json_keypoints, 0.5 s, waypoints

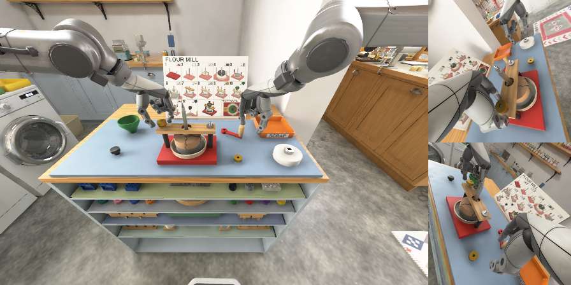R 499 -100 153, 0 0 -100, 82 57 0, 27, tips 14 20 134, 16 81 136, 7 47 80, -11 43 71. L 533 178 144, 0 1 -100, -57 82 1, 21, tips 14 -24 134, 16 -77 135, 7 -47 80, -11 -44 71. Camera 140 2 380, 77 1 -63, 2 -100 0
{"right": {"points": [498.8, -100.0, 273.4, 479.6, -113.1, 153.3, 518.4, -86.0, 153.5], "thumb": [13.6, 20.3, 134.1], "index": [16.3, 81.0, 135.7], "middle": [6.9, 46.8, 79.7], "ring": [-10.7, 43.3, 71.3]}, "left": {"points": [532.0, 176.3, 264.4, 520.6, 194.8, 144.6, 544.4, 160.9, 144.2], "thumb": [14.3, -24.4, 133.8], "index": [16.1, -77.4, 135.4], "middle": [6.7, -46.6, 80.2], "ring": [-10.7, -43.8, 71.4]}}

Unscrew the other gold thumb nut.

{"right": {"points": [498.4, -100.5, 272.8, 478.9, -113.1, 152.6, 518.2, -85.8, 152.9], "thumb": [13.9, 20.3, 134.1], "index": [16.2, 80.7, 135.7], "middle": [6.9, 46.9, 79.2], "ring": [-10.7, 43.2, 70.7]}, "left": {"points": [531.9, 176.6, 264.9, 536.9, 197.0, 145.0, 527.1, 156.6, 144.9], "thumb": [14.6, -24.2, 133.8], "index": [15.9, -77.0, 135.4], "middle": [6.6, -46.8, 80.5], "ring": [-10.7, -43.7, 71.5]}}
